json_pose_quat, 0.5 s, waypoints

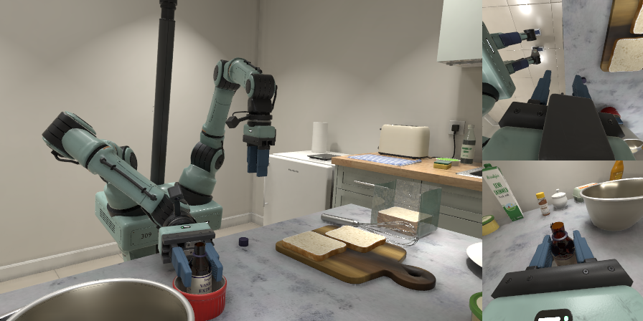R 601 -272 67, 95 -25 -17, -25 -97 0, 41. L 346 65 163, 0 0 -100, 97 -23 0, 45. Camera 1055 -567 341, -77 62 -16, 63 78 3
{"right": {"position": [0.601, -0.272, 0.067], "rotation": [0.082, 0.758, -0.097, 0.640], "gripper": 0.041}, "left": {"position": [0.346, 0.065, 0.163], "rotation": [0.001, -0.785, -0.620, 0.001], "gripper": 0.045}}

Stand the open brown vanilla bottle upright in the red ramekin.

{"right": {"gripper": 0.056}, "left": {"position": [0.347, 0.065, 0.163]}}
